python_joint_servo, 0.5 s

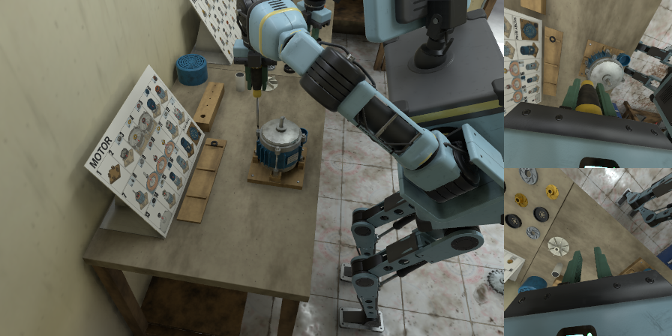R joints 147 71 -100 119 109 -103 -1, 395 -352 232, 0 0 -100, -77 64 0, 24. L joints 151 0 -114 64 133 -92 149, 516 -4 285, -5 5 -100, -100 -6 5, 29. Torso joints 423. Base. Camera 374 877 927, 12 -66 -74, -98 -18 1
right.servo_j([2.557, 1.239, -1.741, 2.068, 1.897, -1.791, -0.025])
right.gripper.move(0.024)
left.servo_j([2.639, 0.002, -1.991, 1.121, 2.326, -1.605, 2.594])
left.gripper.move(0.029)
torso.move(0.423)
base.move(0.000, 0.000, 0.000)

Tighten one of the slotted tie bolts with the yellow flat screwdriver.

right.servo_j([2.557, 1.237, -1.741, 2.067, 1.898, -1.791, -0.025])
left.servo_j([2.636, 0.034, -1.945, 1.205, 2.265, -1.585, 2.431])
left.gripper.move(0.000)
